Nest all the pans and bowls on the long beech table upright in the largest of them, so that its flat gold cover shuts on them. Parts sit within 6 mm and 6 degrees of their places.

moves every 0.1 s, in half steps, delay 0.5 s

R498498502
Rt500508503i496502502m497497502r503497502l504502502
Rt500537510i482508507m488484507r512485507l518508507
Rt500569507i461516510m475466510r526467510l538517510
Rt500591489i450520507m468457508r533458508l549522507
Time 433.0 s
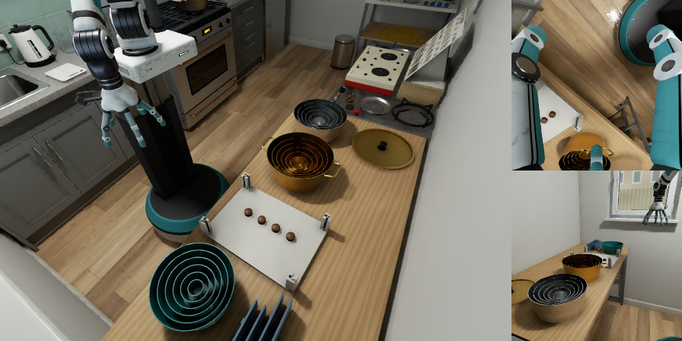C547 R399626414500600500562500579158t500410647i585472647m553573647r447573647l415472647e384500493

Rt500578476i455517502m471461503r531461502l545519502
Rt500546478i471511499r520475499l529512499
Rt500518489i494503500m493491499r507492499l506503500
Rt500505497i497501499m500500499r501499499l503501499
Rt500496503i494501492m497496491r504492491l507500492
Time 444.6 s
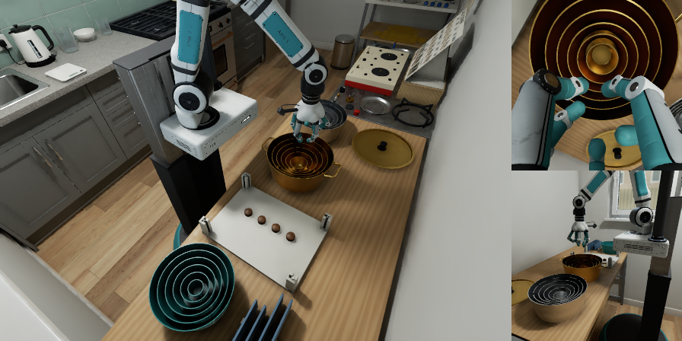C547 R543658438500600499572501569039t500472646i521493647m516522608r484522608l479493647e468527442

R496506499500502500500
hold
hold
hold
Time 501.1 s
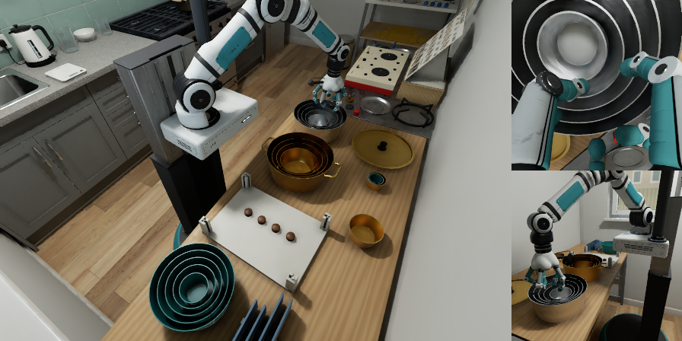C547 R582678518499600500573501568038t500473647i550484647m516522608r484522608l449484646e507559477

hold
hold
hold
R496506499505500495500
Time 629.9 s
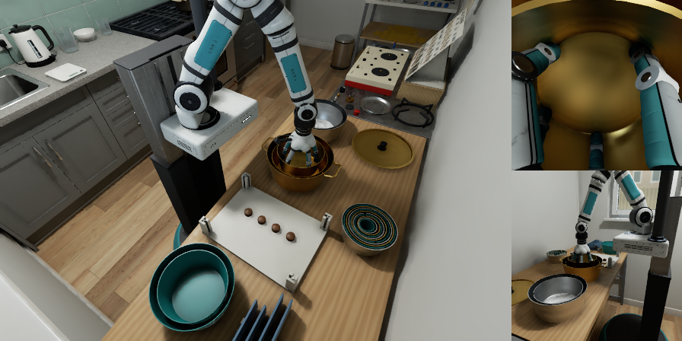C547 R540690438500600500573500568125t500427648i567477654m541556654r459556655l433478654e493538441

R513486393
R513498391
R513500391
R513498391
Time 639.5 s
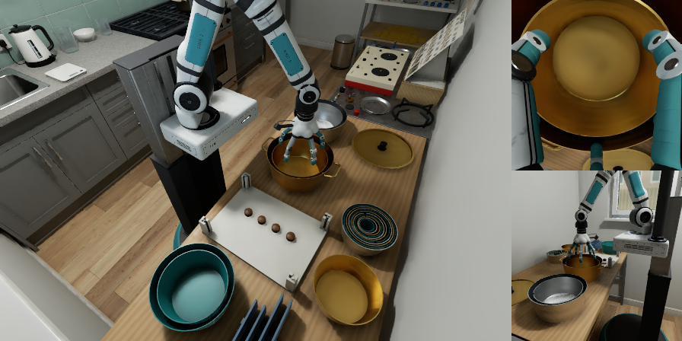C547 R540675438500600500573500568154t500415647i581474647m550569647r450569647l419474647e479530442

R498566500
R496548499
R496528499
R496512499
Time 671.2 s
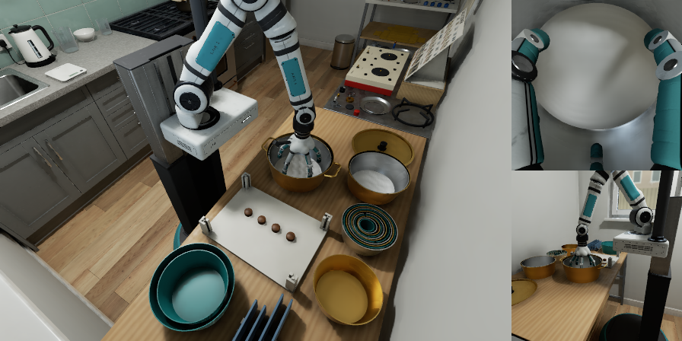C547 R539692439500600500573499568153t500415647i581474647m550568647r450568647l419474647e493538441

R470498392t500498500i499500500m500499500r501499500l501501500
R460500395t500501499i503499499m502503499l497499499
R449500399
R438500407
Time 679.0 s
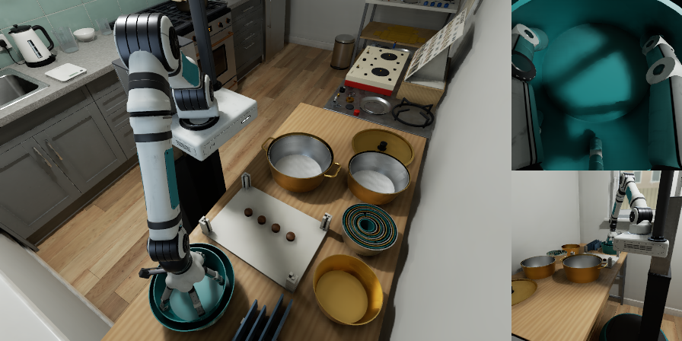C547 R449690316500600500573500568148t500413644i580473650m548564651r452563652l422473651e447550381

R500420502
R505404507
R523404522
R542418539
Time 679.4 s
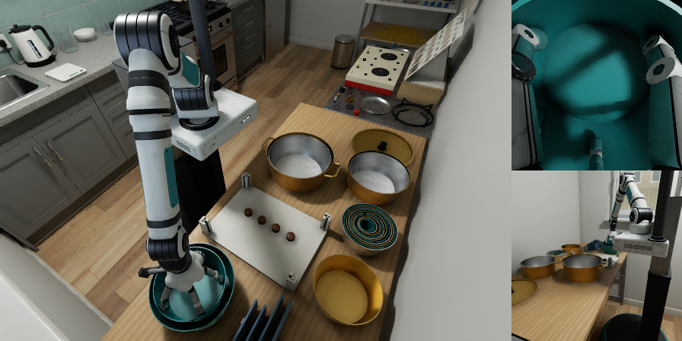C547 R449690316500600500573500568148t500413644i580473650m548564651r452563652l422473651e447549381

R564448555
R581476565
R586494570
R586498570
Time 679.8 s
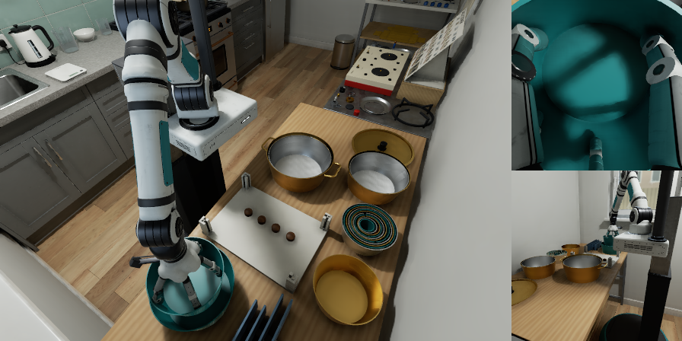C547 R450672316500600500574500568148t500413644i580473650m548564651r452563652l422473651e447542390

R586498572
R584498574
R581498575
R579498579
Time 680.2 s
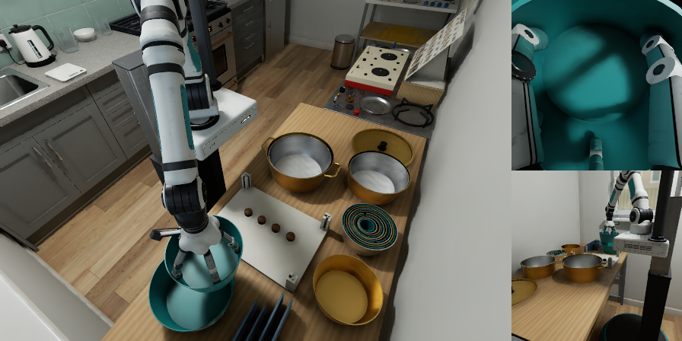C547 R465663328500600499573501568148t500413644i580473650m548564651r452563652l422473651e451534403

R574498580
R572498582
R570498586
R567498589
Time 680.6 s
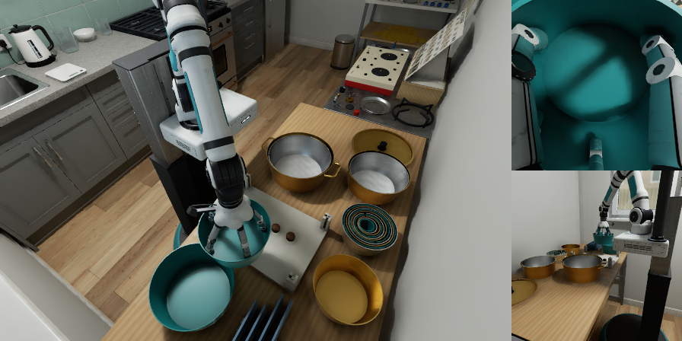C547 R483663344499600499574501568148t500413644i579473650m548564651r452563652l422473651e456530412

R563498591
R560498592
R558498592
R556498594
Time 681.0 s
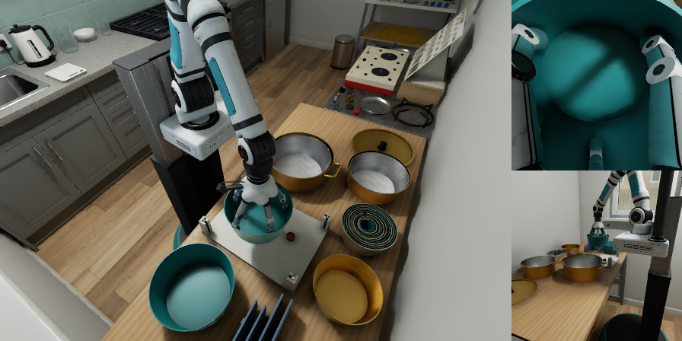C547 R499663362499600499574501568148t500413644i579473650m548564651r452563652l422473651e460528421

R556498594
R554498595
R554498595
R556498596
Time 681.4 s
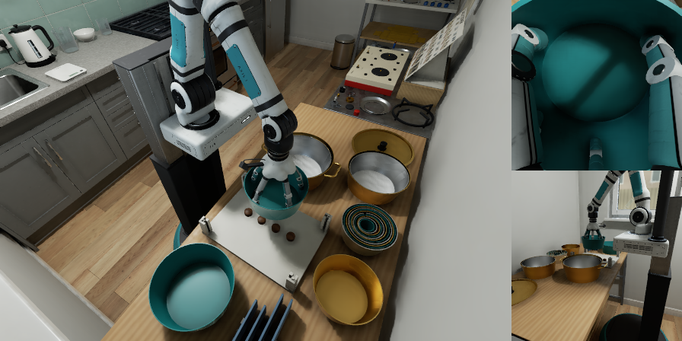C547 R513663382500600499574501568148t500413644i579473650m548564651r452563652l422473651e461527428

R556498596
R554498595
R552498595
R552500597
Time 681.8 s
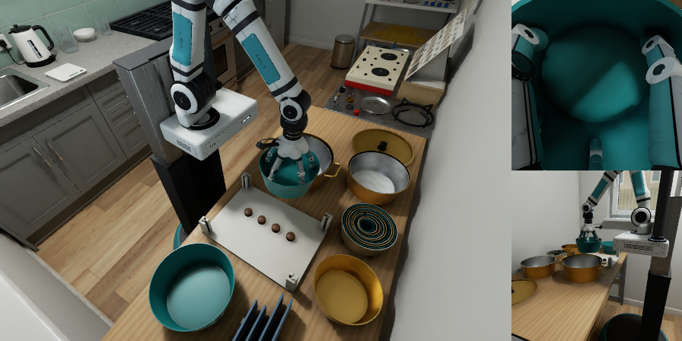C547 R525663402500600499574501568148t500413644i579473650m548564651r453563652l422473651e463526434

R552498597
R549498599
R547498599
R545498600
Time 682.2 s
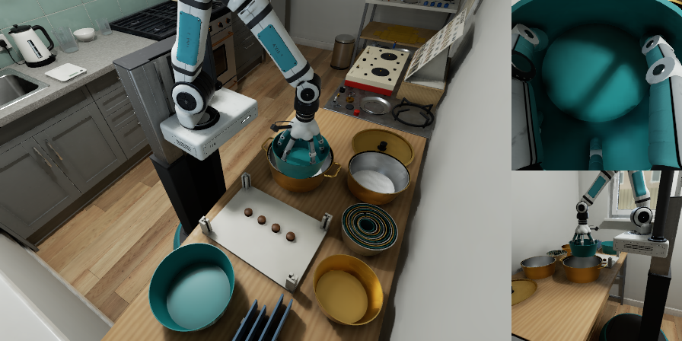C547 R537663424500600499574501568148t500413644i579473650m548564651r453563652l422473651e467527438

R545498600
R543498602
R543498602
R540496604
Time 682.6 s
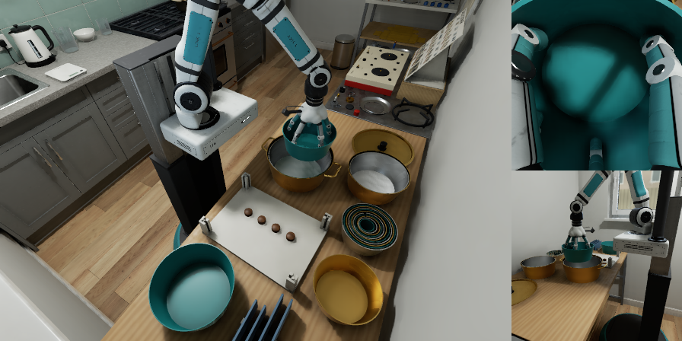C547 R548663445500600499574501568148t500413644i579473650m548564651r453563652l422473651e474529443

R539496603
R539498603
R537500601
R537502601
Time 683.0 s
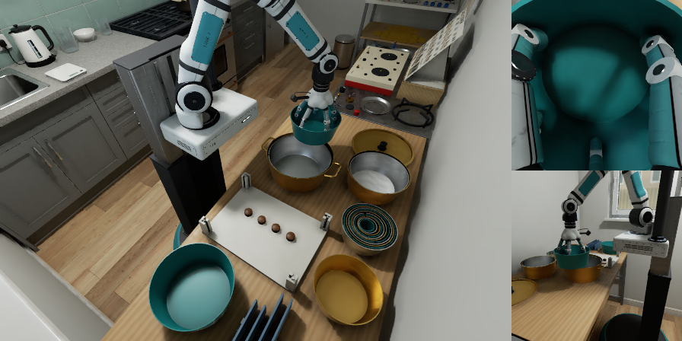C547 R558663467500600499574501568148t500413644i579473650m548564651r453563652l422473651e482532451

R534522592
R528548579
R517578549
R507596519
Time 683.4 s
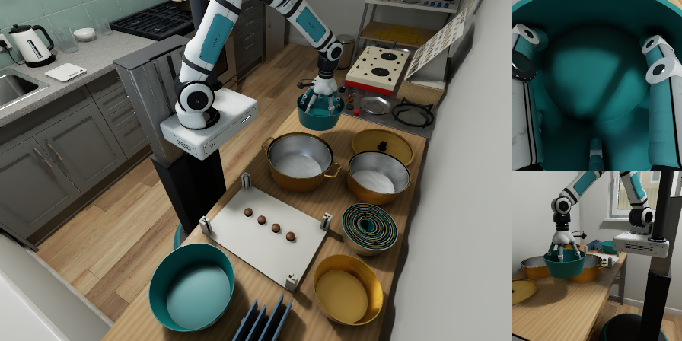C547 R566663490500600499574501568148t500413644i579473650m548564651r453563652l422474651e489537460

R500596502
R496582497
R496558497
R498538498
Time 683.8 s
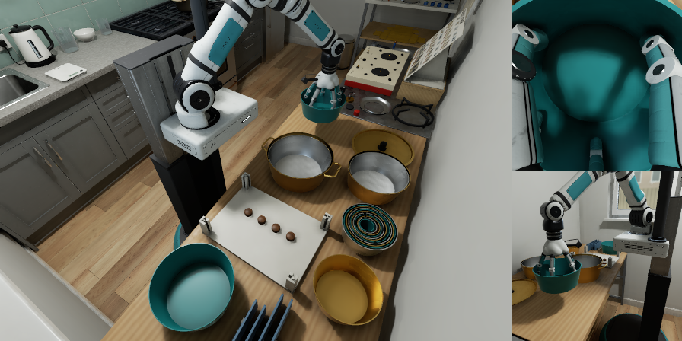C547 R573671509500600499574501568148t500413644i579473650m548564651r453564652l422474651e498547470

R498526498
R498520498
R498510498
hold
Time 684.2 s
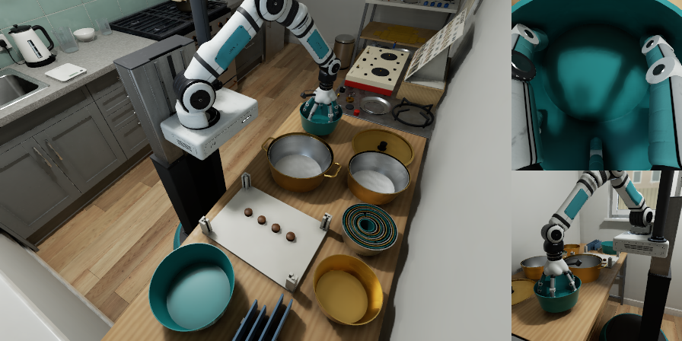C547 R574691510500600499573501568148t500413644i579473650m548564651r453563652l422473651e506557475

hold
Rt500490498i503500497m502506495r496507495l496500496
Rt500494500i500501497m500503495r499504495l499501496
Rt500497502i496503497m498501496r501501495l503502497
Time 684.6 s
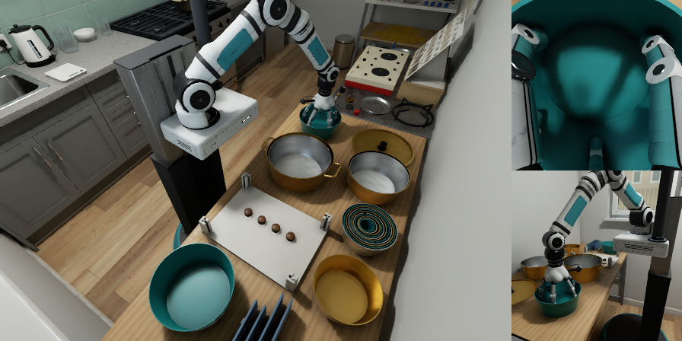C547 R574696510500600500573500568148t500413644i579473650m548564651r453563652l422473651e509561477

R496498499t500502501i493503498m497498497r502499496l507503498
Rt500506501i491503499m496495499r503497498l509503499
Rt500509500i496501499m498498499r502498499l508503499
R498498500t500510500i496501500m498497500r503496500l503501500
Rt500511500i497501500m498498500l502501500
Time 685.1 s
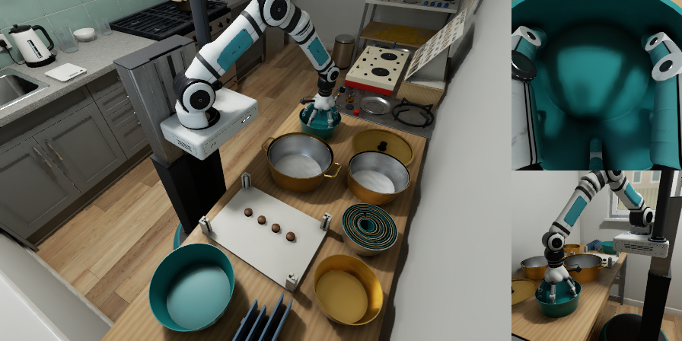C547 R574696510500600499573500568148t500411646i580474648m547563648r454563649l421474648e509561477

Rt500507501i490503501m494492501r506492501l510503501
Rt500519502i469510499m481474499r518475499l531510499
Rt500499499i500501500m501500500r500501500l499500500
R496498497t500499498i508498499m505507499
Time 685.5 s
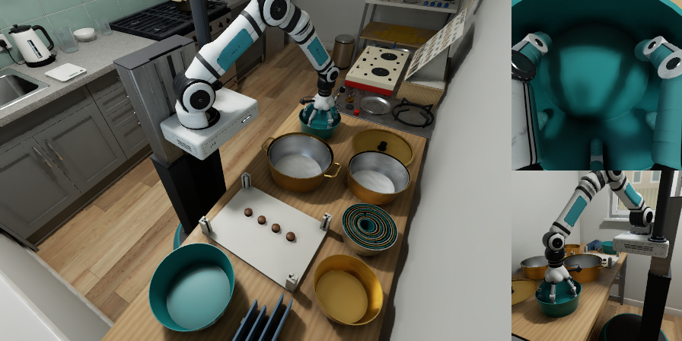C547 R574696510500600500573500568137t500419647i571477646m543560647r456560647l431477646e509561477

Rt500494498m510513499r490513499l484495499
Ri507497499
R498498498
hold
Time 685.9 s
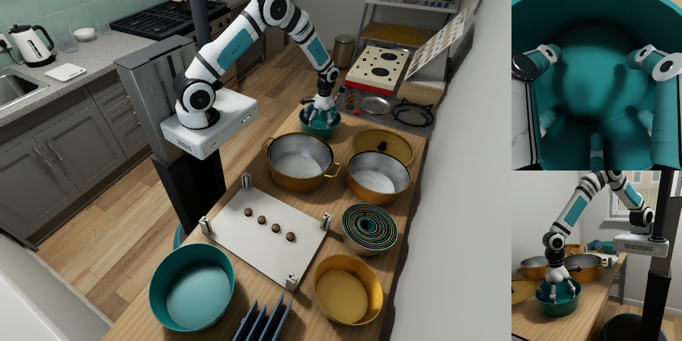C547 R574696510500600500573500568103t500434649i553482647m533545647r467545647l448483647e509561477

R498494500t500501500i499500500m499500500r501499500
R498466500t500497500i503499500m501502500r499502500l497499500
R496436499t500494500i506498500m504505500r497505500l494498500
R495410493t500490500i509497500m506508500r494508500l491497500
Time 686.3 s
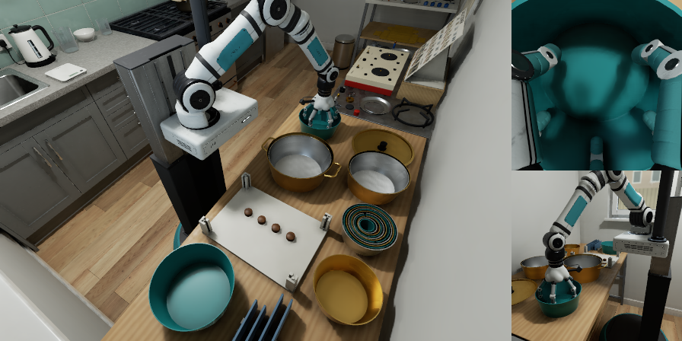C547 R573696510500600500573500568125t500429646i567478646m541557647r458557646l433478646e509561477

R492400485t500489500i511497500m507509500r493509500l489497500
R482414457t500489500i511497500m507509500r493509500l489496500
R471440427
R464468407m502503500
R461488399
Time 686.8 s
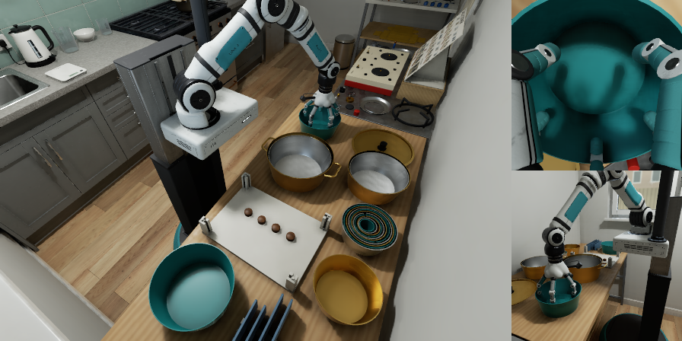C547 R574690510501600500573500568129t500427647i569477646m542559647r457559647l431478646e507557475

R460498396
R458498396
R458498396
R458498396
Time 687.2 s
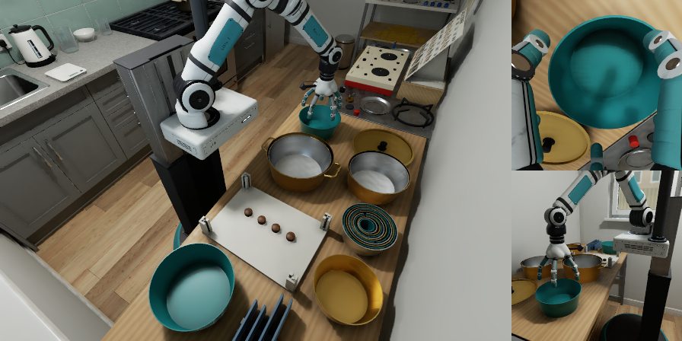C547 R570672501501600500574499568157t500413647i582473646m551570647r449570646l418473646e497545467

R457498398
R455498398
R453498400
R451498399
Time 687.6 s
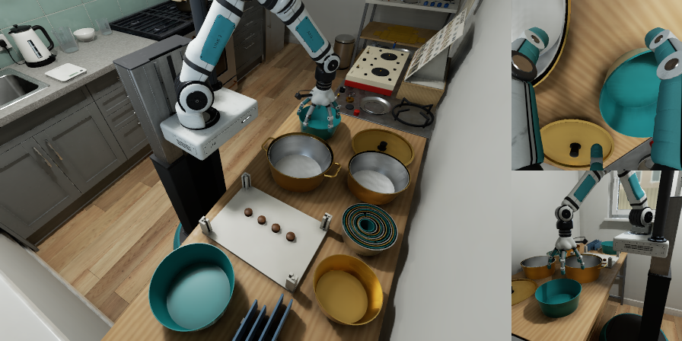C547 R562671478501600500573499568158t500413647i583473646m551571647r449570647l417473646e491538457

R451498399
R449500401
R446500403
R446498403
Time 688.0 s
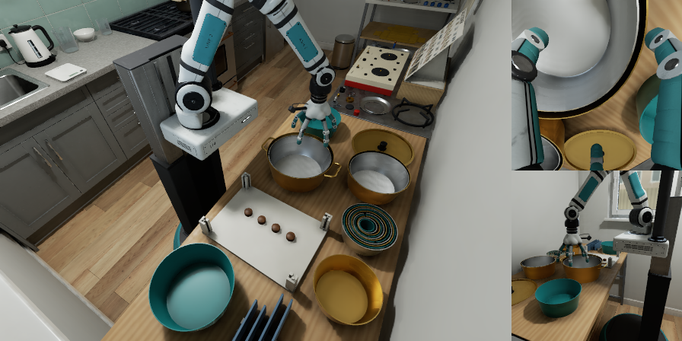C547 R553671456500600500573499568158t500413647i583473646m551571647r449570647l417473646e484533448

R444498402
R444498404
R442498404
R442498404
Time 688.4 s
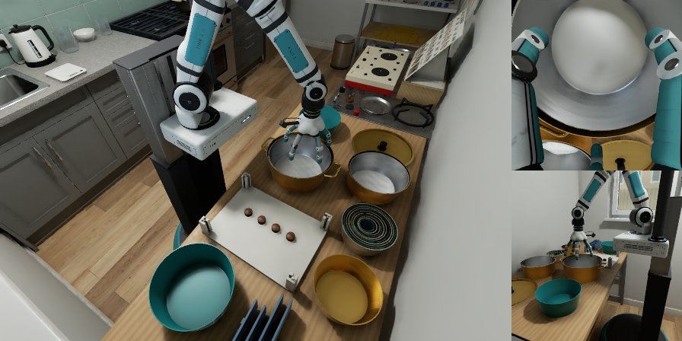C547 R543671434501600501573499568158t500413647i583473646m551571647r449570647l417473646e478530440

R440500406
R440498406
R440498404
R440498404
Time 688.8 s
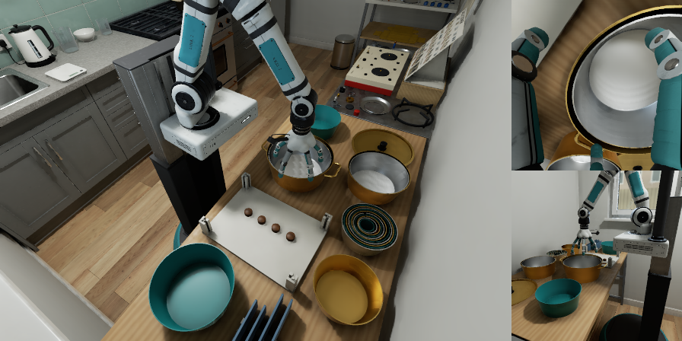C547 R532671413501600501573499568158t500413647i583473646m551571647r449570647l417473646e472529434

R440500406
R438500407
R436498407
R431498410
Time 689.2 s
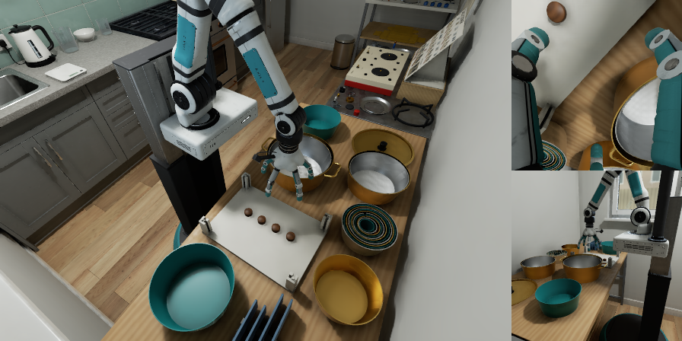C547 R520671393501600501573499568158t500413647i583473646m551571647r449570647l417473646e467528428

R429498412
R426498416
R424500419
R421500421
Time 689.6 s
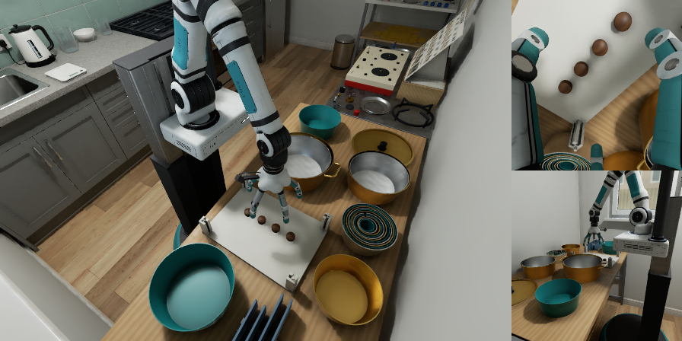C547 R507671373501600501573499568158t500413647i583473646m551571647r449570647l417473646e465529421

R417498422
R414498426
R414498428
R414500430
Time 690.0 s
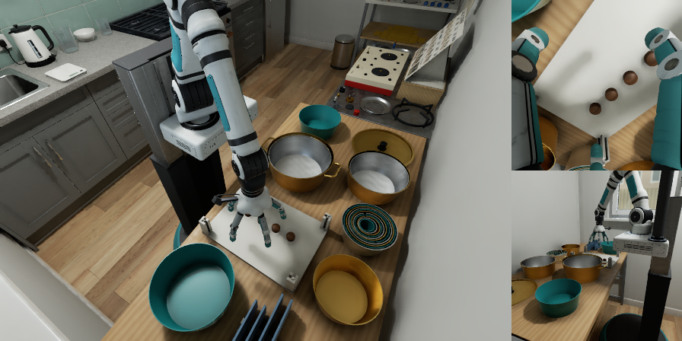C547 R492671354501600501573499568158t500413647i583473646m551571647r449570647l417473646e461531412

R414500430
R415502434
R428516444
R446530459
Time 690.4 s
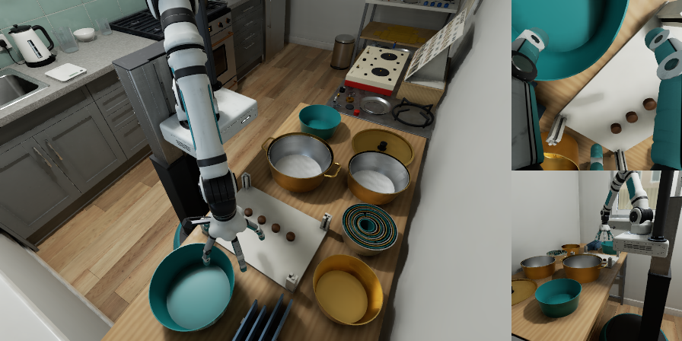C547 R475671337501600500573499568158t500413647i583473646m551571647r449570647l417473646e456534404

R469534477
R487528492
R498516500
hold
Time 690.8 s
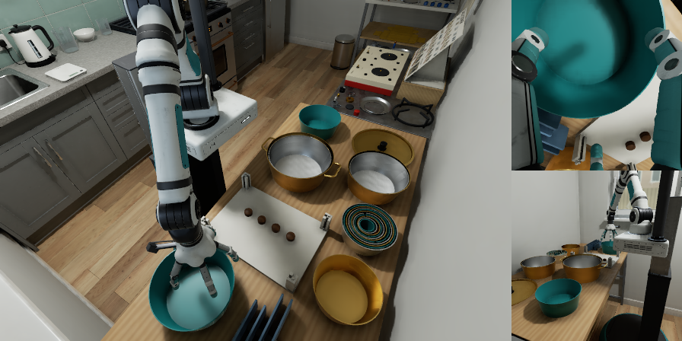C547 R456672322501600500573499568158t500413647i583473646m551571647r449570647l417473646e449539395

hold
hold
hold
R499498504
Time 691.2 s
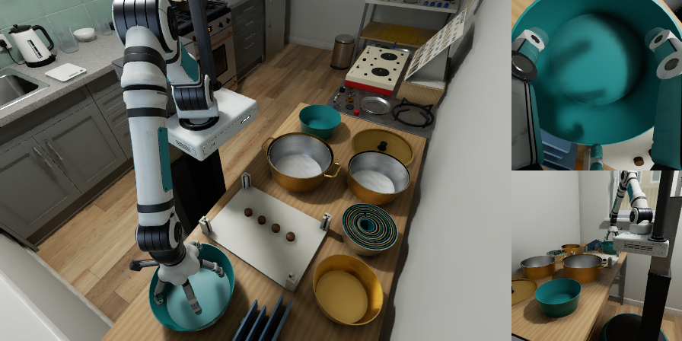C547 R448678315500600501573499568158t500413647i583473646m551571647r449570647l417473646e446544387

R501498506
hold
hold
hold
R500518502
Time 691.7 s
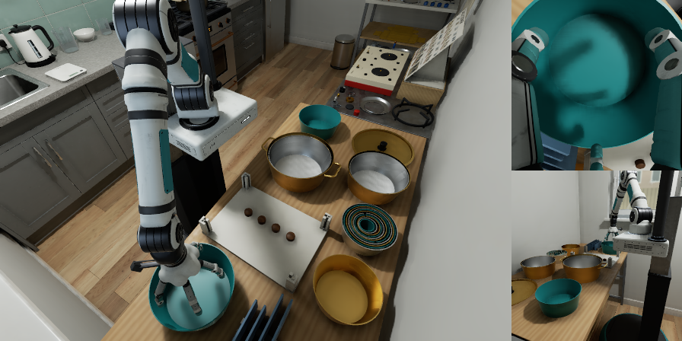C547 R449679315500600500573500568158t500413647i583473646m551571647r449570647l417473646e447544387

R500538502
R500560502
R500570500
R500572500
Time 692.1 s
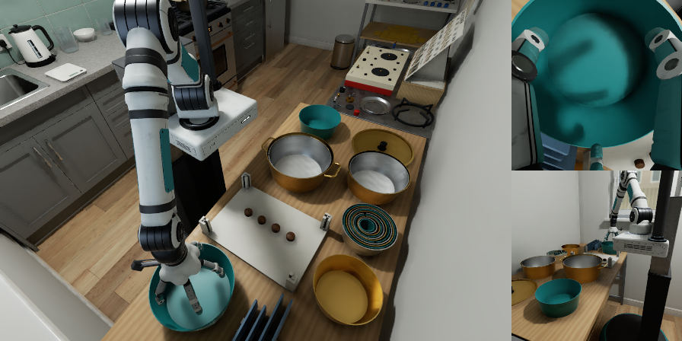C547 R449679316500600500573500568158t500413647i583473646m551571647r449570647l417473646e447544387

R500564502
R501546504
R500528502
R500512502
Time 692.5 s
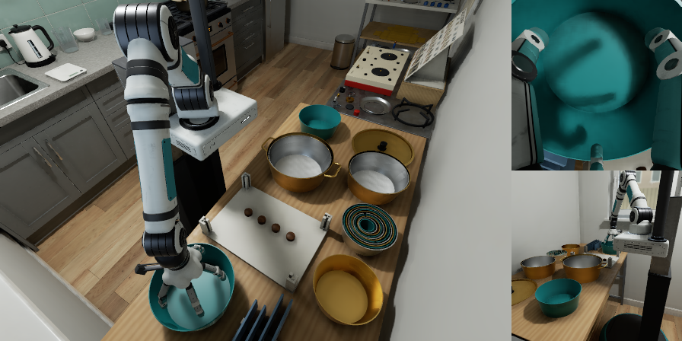C547 R449687316500600500573500568158t500413647i583473646m551571647r449570647l417473646e447548383

hold
hold
hold
Rt500496500i503499500m502503500r498503500l497499500
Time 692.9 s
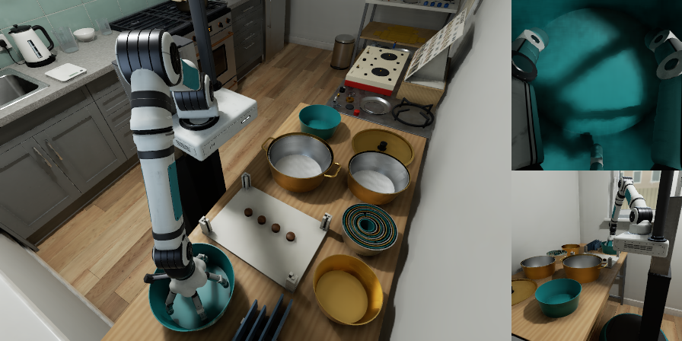C547 R449701316500600501573500568158t500413647i583473646m551571647r449570647l417473646e447556376

Rt500493498i507498498m504506498r496506498l493498498
Rt500490496i509497496m506508496r494508496l491497496
Rt500490494i510496494m506509494r494509494l490497494
Rt500489492i511496492m507509492r493509492l489497492
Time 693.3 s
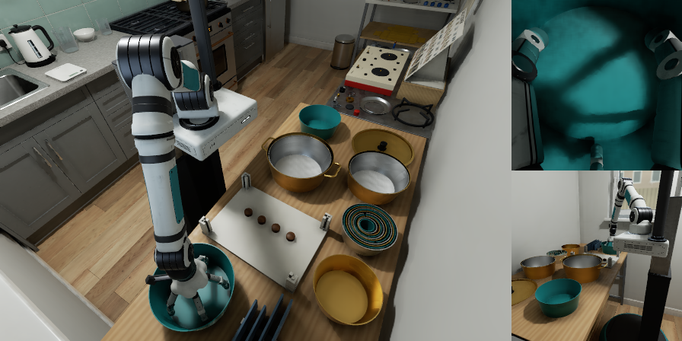C547 R449703316500600500573500568158t500412647i583473646m551571647r448570647l417473646e447557375

Rt500485489i514495489m510513488r491513488l485496489
Rt500479484i520493485m514519484r487519484l479494485
Rt500475479i527491480m518525478r483525479l473492480
Rt500471476i531490477m520529474r480529475l468490476
Rt500469474i534489473m522532470r477532471l465489472
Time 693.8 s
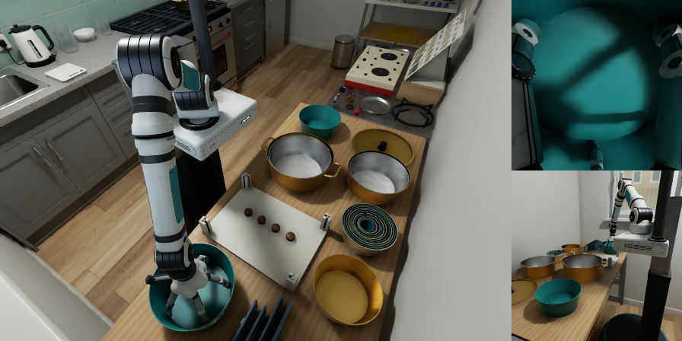C547 R449703316500600500573500568158t500404643i590471644m555576644r444576644l410470644e447557375

Rt500466472i537488468m524535464r475534465l462488467
Rt500490493i529491477m518527476r481527476l470491477
Rt500484491l470492477
Rt500483492
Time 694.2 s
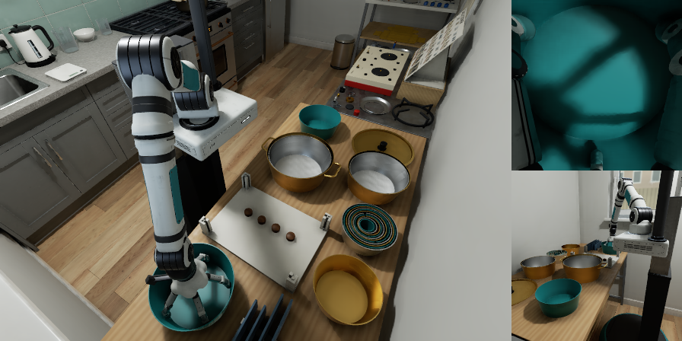C547 R449703316500600500573500568158t500402638i592470641m556576642r444576642l409470641e447557375

Ri530489475m518526477r481526477l468490475
hold
Rt500480489l468490473
Rm519525476
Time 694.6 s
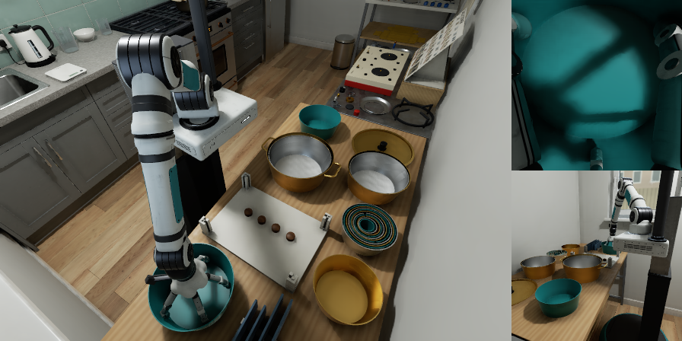C547 R449702315500600500573500568158t500401635i591471644m556576645r445576644l410470645e447557375

hold
hold
hold
R500494502
R500484502
